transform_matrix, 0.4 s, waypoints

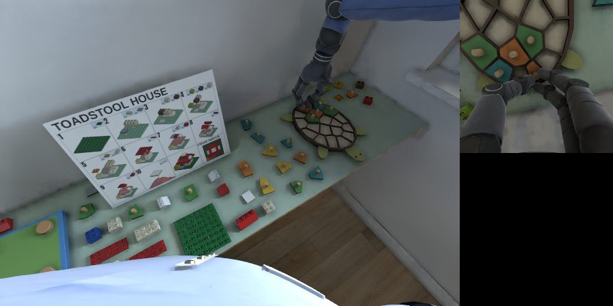R 833 -138 49, -5 4 -100, -41 91 6, 0, tips 0 -14 176, 15 12 178, -15 4 176. Base. Camera 128 12 612, 56 13 -82, 22 -97 0
matrix: -0.910 -0.410 -0.054 0.833 -0.412 0.910 0.042 -0.138 0.032 0.060 -0.998 0.049; gripper: 0.000; thumb: 0.000 -0.014 0.176; index: 0.015 0.012 0.178; middle: -0.015 0.004 0.176
base: 0.000 0.000 0.000

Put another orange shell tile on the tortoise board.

matrix: -0.910 -0.410 -0.053 0.833 -0.412 0.910 0.042 -0.139 0.031 0.060 -0.998 0.046; thumb: 0.000 -0.009 0.174; index: 0.015 0.004 0.175
